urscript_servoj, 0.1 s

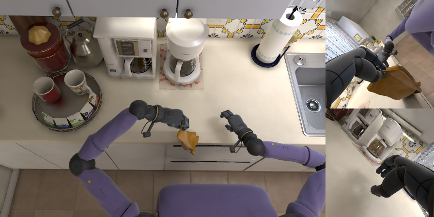R joints 94 48 -86 129 23 -63 75, 554 -108 53, 46 18 -87, 80 33 50, 36, tips 16 14 105, 26 66 106, 7 66 106. L joints 110 52 -74 105 137 -58 -38, 468 112 205, 0 -43 -90, 0 90 -43, 0, tips 16 -30 106, 26 -44 107, 7 -44 107. Torso joints 236. Camera 122 198 1114, 42 -1 -91, 1 -100 1
servoj([1.6448, 0.8392, -1.5013, 2.2563, 0.4003, -1.0935, 1.3015]) # right
rq_move(144) # right
set_thumb([0.016, 0.014, 0.105]) # right
set_index([0.026, 0.066, 0.106]) # right
set_middle([0.007, 0.066, 0.106]) # right
servoj([1.9222, 0.8994, -1.2965, 1.8251, 2.3970, -1.0138, -0.6657]) # left
rq_move(255) # left
set_thumb([0.016, -0.030, 0.106]) # left
set_index([0.026, -0.044, 0.107]) # left
set_middle([0.007, -0.044, 0.107]) # left
set_torso([0.236])

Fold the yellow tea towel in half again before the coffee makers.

set_thumb([0.016, 0.015, 0.105]) # right
set_index([0.026, 0.066, 0.107]) # right
servoj([1.9115, 0.8905, -1.2918, 1.7898, 2.3997, -1.0340, -0.6887]) # left
set_thumb([0.021, -0.065, 0.088]) # left
set_index([0.026, -0.023, 0.093]) # left
set_middle([0.007, -0.031, 0.100]) # left
